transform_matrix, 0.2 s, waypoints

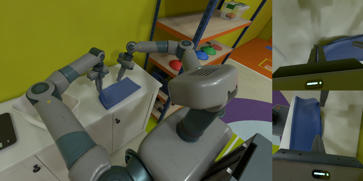R 663 -188 54, -4 40 -92, 100 7 -1, 0. L 651 -23 55, 0 0 -100, 12 -99 0, 6. Camera 22 284 739, 49 -52 -70, -63 -77 13
right matrix: -0.058 0.998 -0.038 0.663 0.914 0.069 0.400 -0.188 0.402 -0.011 -0.916 0.054; gripper: 0.000
left matrix: 0.992 0.123 -0.001 0.651 0.123 -0.992 0.001 -0.023 -0.001 -0.001 -1.000 0.055; gripper: 0.006

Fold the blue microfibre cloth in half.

right matrix: -0.060 0.998 -0.028 0.687 0.899 0.067 0.433 -0.172 0.434 0.000 -0.901 0.037
left matrix: 0.992 0.123 -0.002 0.651 0.123 -0.992 0.001 -0.023 -0.002 -0.002 -1.000 0.055
